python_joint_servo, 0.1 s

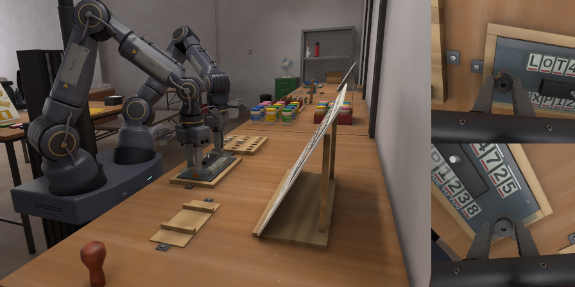R joints -64 43 -45 105 13 52 135, 396 -19 55, 0 0 -100, 89 -46 0, 31. L joints 23 26 42 113 -42 61 -135, 399 177 55, -1 0 -100, 5 -100 0, 23. Torso joints 415. Base. Camera 798 -829 361, -37 89 -26, 93 37 -4
right.servo_j([-1.123, 0.744, -0.777, 1.830, 0.234, 0.910, 2.349])
right.gripper.move(0.031)
left.servo_j([0.402, 0.459, 0.725, 1.975, -0.740, 1.069, -2.355])
left.gripper.move(0.023)
torso.move(0.415)
base.move(0.000, 0.000, 0.000)

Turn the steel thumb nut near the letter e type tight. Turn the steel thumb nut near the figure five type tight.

right.servo_j([-1.124, 0.748, -0.778, 1.829, 0.236, 0.911, 2.357])
right.gripper.move(0.034)
left.servo_j([0.403, 0.461, 0.723, 1.973, -0.748, 1.064, -2.362])
left.gripper.move(0.038)
